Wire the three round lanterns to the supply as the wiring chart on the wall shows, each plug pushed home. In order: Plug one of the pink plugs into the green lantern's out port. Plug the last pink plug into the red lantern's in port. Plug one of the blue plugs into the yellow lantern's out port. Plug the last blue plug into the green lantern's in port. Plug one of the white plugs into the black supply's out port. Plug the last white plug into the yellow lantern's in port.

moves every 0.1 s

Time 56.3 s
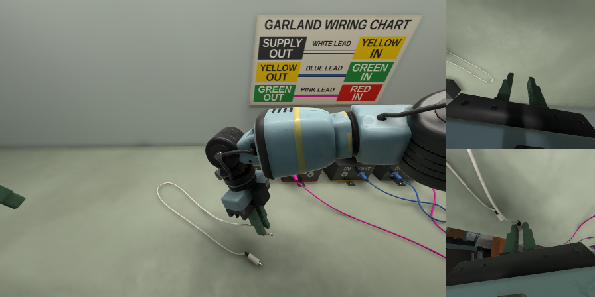C535 R523600308540587470560500580011e569529295 L405565300504596526401500516030e356537229

R500490502
hold
L500500500
hold
hold
R500500502500496500500
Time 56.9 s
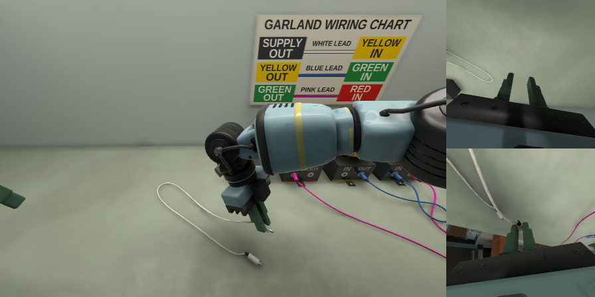C535 R523597308541586470559500580011e569528294 L405565300504596526401500516030e356537229

R501500505500490500500
R502501509500482500500
R503501512500475500500
R503500515500471500500
R503500516500469500500
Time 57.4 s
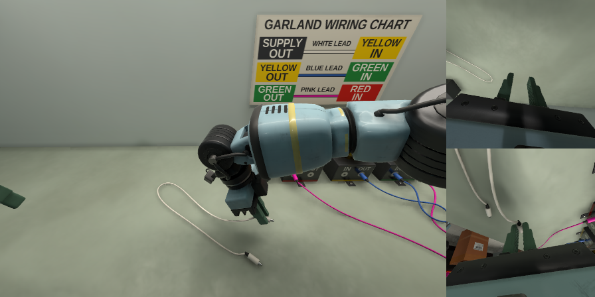C535 R525597314549586489521500598011e567527294 L405565300504596526401500516030e356537229

R502501516500468500500e500492498
R502502516500467500500
R501501517500467500500
R500501517500468500500
R500501516500468500500
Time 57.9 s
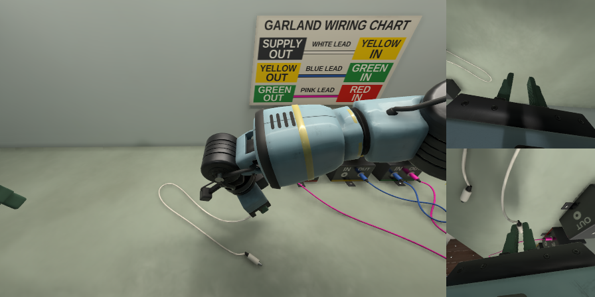C535 R525598324546586520461500592011e569524294 L405566300504596526401500516030e356537229

R499502515500468500500
R499501516500468501500
R499501516500467501500e518495496
R499501516500467500500 Le500503502
R498501516500467500500
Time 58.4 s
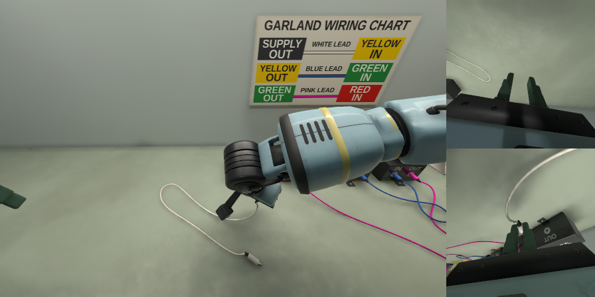C535 R524599331529586541418500557011e578522292 L405566300504596526401500516030e356537229

R498502515500468500500
R498502514500468500500
R498506518500469500500
R498510523500472500500e516507497
R498512525500483500500
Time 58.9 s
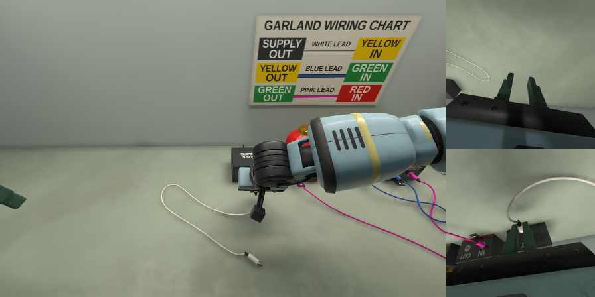C535 R523603343500587550400501499011e589525290 L405566300504596526401500516030e356538229

R498511523
R498508517
R499502511
hold
R500499501
hold
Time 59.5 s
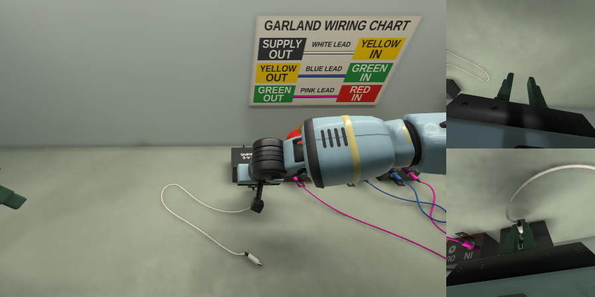C535 R522605349499587550400500498011e587528291 L405566300504596526401500516030e356538229

hold
R500499503500500501500
R500499506
R501500507
R501500507
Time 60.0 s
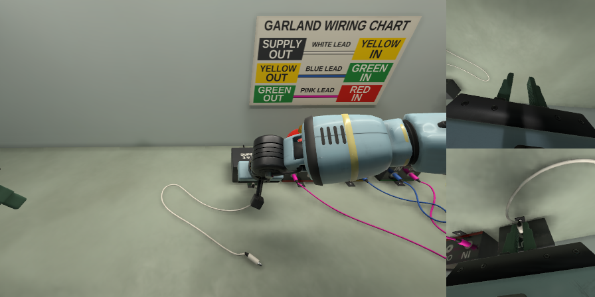C535 R523605352498587550400500498011e587529291 L405566300504596526401500516030e356538229

R500499508
R499499508
R499500508
R500500508
R500500509
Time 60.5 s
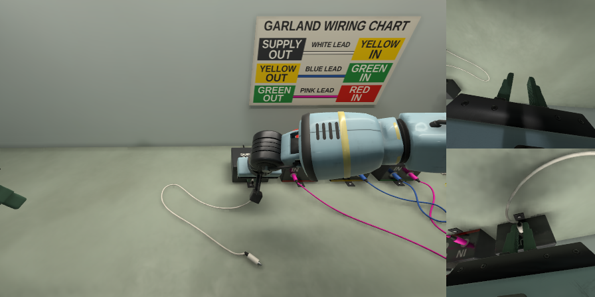C535 R522605355499587549400500498011e586530292 L405566300504596526401500516030e356538229

R500500511
R500500510
hold
R500499504
R501499500
